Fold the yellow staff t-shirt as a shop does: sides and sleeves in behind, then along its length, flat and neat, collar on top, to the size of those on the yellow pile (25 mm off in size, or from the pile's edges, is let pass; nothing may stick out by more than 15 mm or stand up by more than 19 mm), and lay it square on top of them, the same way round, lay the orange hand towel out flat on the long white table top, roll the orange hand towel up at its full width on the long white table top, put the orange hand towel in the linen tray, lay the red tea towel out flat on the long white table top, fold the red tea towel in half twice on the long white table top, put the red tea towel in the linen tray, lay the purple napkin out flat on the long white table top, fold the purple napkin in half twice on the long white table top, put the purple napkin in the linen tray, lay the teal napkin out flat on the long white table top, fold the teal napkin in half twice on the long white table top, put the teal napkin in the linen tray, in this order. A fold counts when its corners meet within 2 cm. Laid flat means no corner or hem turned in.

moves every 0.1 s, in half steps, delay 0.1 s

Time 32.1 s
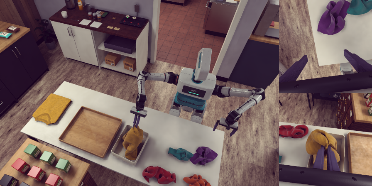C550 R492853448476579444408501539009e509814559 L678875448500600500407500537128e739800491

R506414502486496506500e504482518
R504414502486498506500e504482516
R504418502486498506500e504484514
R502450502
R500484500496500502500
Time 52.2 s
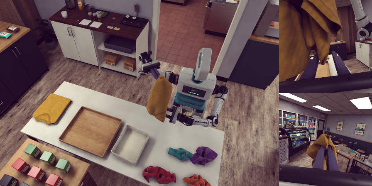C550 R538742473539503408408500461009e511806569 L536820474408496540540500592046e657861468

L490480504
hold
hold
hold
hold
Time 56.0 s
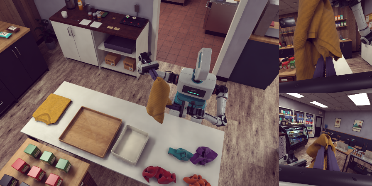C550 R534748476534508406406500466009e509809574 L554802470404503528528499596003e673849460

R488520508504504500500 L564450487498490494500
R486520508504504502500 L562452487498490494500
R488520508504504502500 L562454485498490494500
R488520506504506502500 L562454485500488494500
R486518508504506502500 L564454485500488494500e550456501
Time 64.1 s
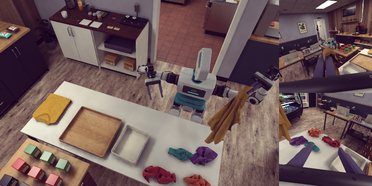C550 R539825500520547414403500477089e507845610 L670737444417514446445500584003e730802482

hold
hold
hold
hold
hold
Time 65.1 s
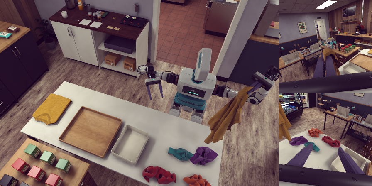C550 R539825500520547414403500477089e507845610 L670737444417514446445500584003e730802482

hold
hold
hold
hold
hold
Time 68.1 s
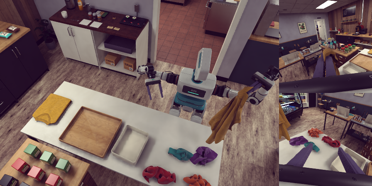C550 R539825500520547414403500477089e507845610 L670737444417514446445500584003e730802482

hold
hold
hold
hold
hold
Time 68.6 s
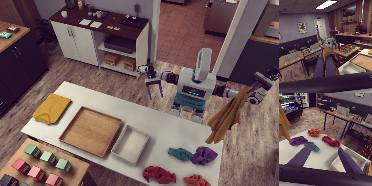C550 R539825500520547414403500477089e507845610 L670737444417514446445500584003e730802482

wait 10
R512528480508502500503
R525554460516506500495
R531564449518508502500 L502500498
R531564451518508502489
R529564454518506502500
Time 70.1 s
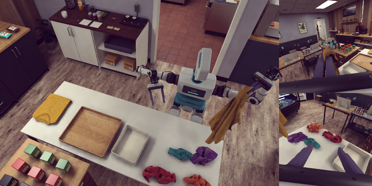C550 R545837490515558420402502482082e505838601 L670737444417514446445500584003e731802482

R529564454518506502500
R529562452516508502500
R529562452516508500495
R531562453518506500500e501462426
R531562453518506502497
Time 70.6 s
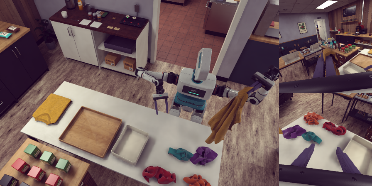C550 R553855477510571430401504489077e503828582 L670737444417514445445500584003e730802483

R531560453516508502500
R531564453516508502500
R529562456518506502500
R529560456518506502495
R531560455516508502500e529486416
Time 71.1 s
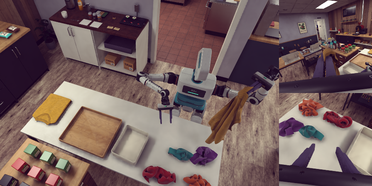C550 R561872464505582443400503496069e507822558 L670737444417514445445500583003e730802483

R531558453516508502497e535488417
R531558453516506500500e539498419
R531560453518506500500e541506421
R529560454518508502500
R529560456516508502495
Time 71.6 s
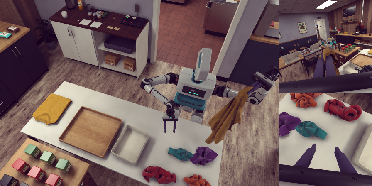C550 R570889451500591458400502504066e518822535 L670736444417514445445500584003e730802482

R529560456516506502500
R529560456516506502497
R531560453516508500500
R529556458514506500500
R518534474508504502500
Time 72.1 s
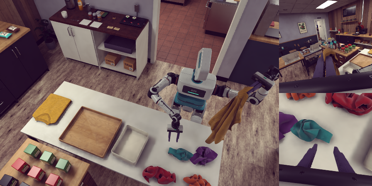C550 R578906439497596473401500511058e534830516 L670737444417514445445500583003e731802483

hold
hold
hold
hold
hold
hold
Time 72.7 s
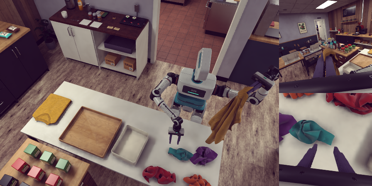C550 R578907438496597474401499512058e536831515 L670737444417514446445500584003e731802482

hold
hold
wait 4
R494534486502510498500e512512490
R486568474502518498500e524530480
R482582470502522500500
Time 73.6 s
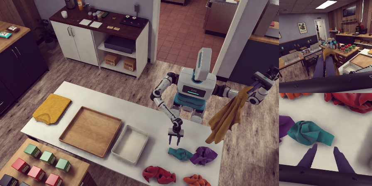C550 R577914435496597475402500519058e539834513 L670736444417514445445500583003e731802482

R484576472502522500500
R490558480
R496542490498504500500
R498532494
R498530496
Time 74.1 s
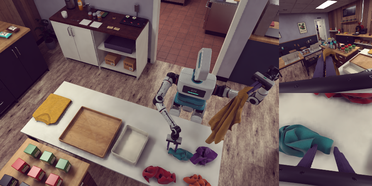C550 R575929431493597477404500529058e544843510 L670736444417514446445500584003e730802482

R498518498
R500508500
hold
R498508502502500502500
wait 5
R498508502502500502489
hold
hold
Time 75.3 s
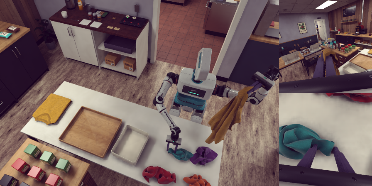C550 R574931430494597476404501529058e544845509 L670736444417514446445500584003e731802482

hold
hold
R498508502502500502497
hold
hold
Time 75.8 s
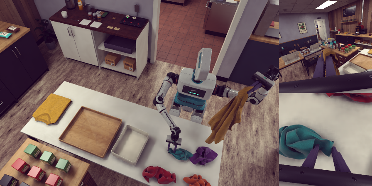C550 R575931430494597476404501529044e544845509 L670736444417514446445500584003e731802482

R498508504500500502490
hold
hold
hold
R496508502502500502490
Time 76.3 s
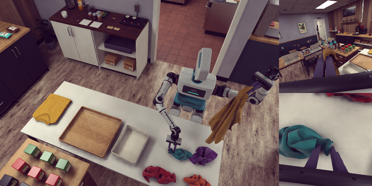C550 R575931430494597476404501529035e544845510 L670736444417514446445500584003e731802482

hold
R496508504502500502497
hold
hold
R498508502502500502490
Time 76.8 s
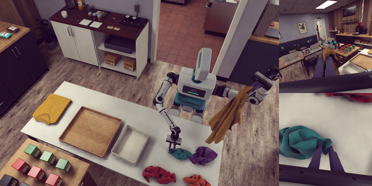C550 R575931430494597476404501529024e544845510 L670736444417514446445500584003e731802482

R498508502502500502490
R498508502502500502496
hold
hold
R498508504502500500493
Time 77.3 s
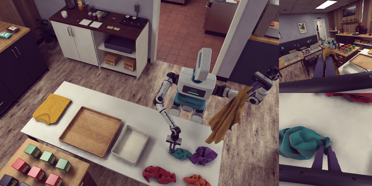C550 R575931430493597476404500529013e544845509 L670736444417514446445500584003e731802482

R498508502502500500493
hold
R498510504
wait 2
R492474506500500502500
R486438508498500502500e478456512
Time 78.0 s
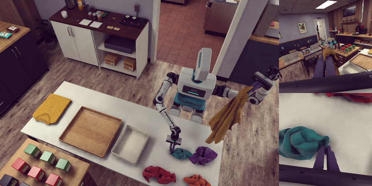C550 R574930430493597476404500528007e543843510 L670737444417514446445500584003e731802483

R484416504494500502500e476442516
R486414506494500502500
R486416506494500502500
R486416506494500502500
R486416506494500502500
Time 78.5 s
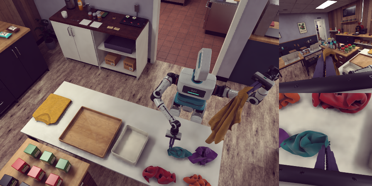C550 R570908432491595470404500528005e536830515 L670737444417514446445500584003e730802483

R482414504494500502500e486454520
R474414502490502504500
R468416503486504506500
R466416503484504506500
R466416501482504506500
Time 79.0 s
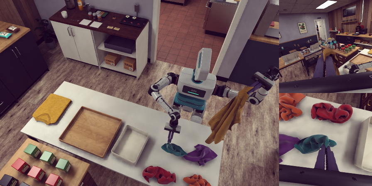C550 R564884433487591461405499530005e530818523 L670737444417514446445500584003e731802482

R466416501482504506500e481462536
R464414501482504506500e483462536
R464414503482504506500e485468536
R464414503482504506500e485474536
R464414501482504506500e487476534
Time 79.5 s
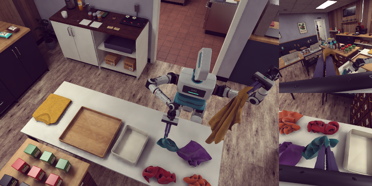C550 R554861433480582446406499534005e526809533 L670737444417514446445500584003e730802482

R464416501484504506500e489476532
R464414503482504506500e491478530
R466418503482504506500e493480530
R480450502
R494484500
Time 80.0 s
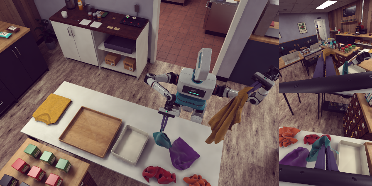C550 R545838434474571435407500537005e523804541 L670737444417514446445500584003e730802482

hold
hold
R500500500
hold
hold
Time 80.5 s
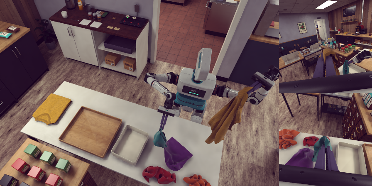C550 R544837434474571435407500537005e524804541 L670737444417514446445500584003e730802483

R500500500498500500500
hold
hold
hold
hold
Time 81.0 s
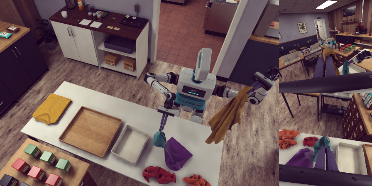C550 R544837433474571434407500537005e523804541 L670737444417514446445500584003e730802483

hold
hold
hold
hold
hold
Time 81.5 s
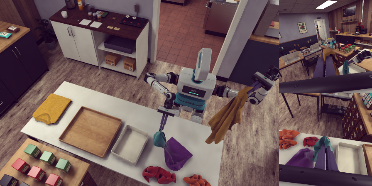C550 R544837433474571434407500537005e523804541 L670737444417514446445500584003e730802483

hold
hold
hold
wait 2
R500464500494500502500
R498428500488500504500
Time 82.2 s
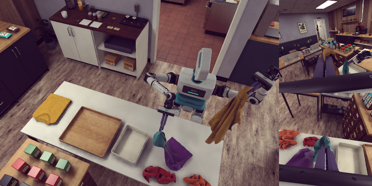C550 R544834433473569433407500537005e523804541 L670737444417514446445500584003e730802483

R500412502486500506500
R500414500486500506500e512472512
R500414498486500506500e514472512
R500416500484500506500e514476512
R500414500484500506500e512478510
